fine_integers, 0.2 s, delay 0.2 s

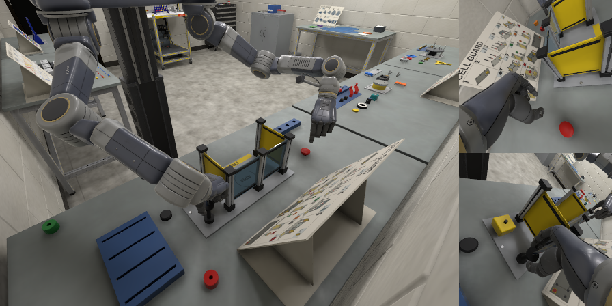R 551 -114 86, 0 0 -100, -49 87 0, 33, tips 15 23 125, 24 71 125, 6 70 125, -10 40 66, -21 39 59. L 576 334 134, 0 0 -100, -50 86 0, 17, tips 15 -25 124, 15 -69 125, 6 -44 74, -10 -40 66, -21 -39 60. Base. Camera 875 -306 568, -60 50 -63, 64 77 0
55056,-11400,8552,7937,-30386,-48,3301,1537,2270,12455,2416,7114,12515,589,7028,12533,-1007,4028,6588,-2111,3933,5948,57566,33365,13372,8186,-30305,10,1684,1499,-2458,12430,1540,-6924,12536,639,-4361,7413,-989,-4006,6605,-2114,-3867,5973,0,0,0

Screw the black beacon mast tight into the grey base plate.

54993,-11403,8507,3473,-31201,-42,1571,1573,3179,12281,2417,6660,12516,599,6510,12431,-1015,4072,6535,-2096,3936,5852,57573,33407,13358,8186,-30306,9,1613,1485,-2471,12429,1596,-6901,12531,635,-4372,7435,-992,-4012,6602,-2087,-3861,5980,5,-1,-1
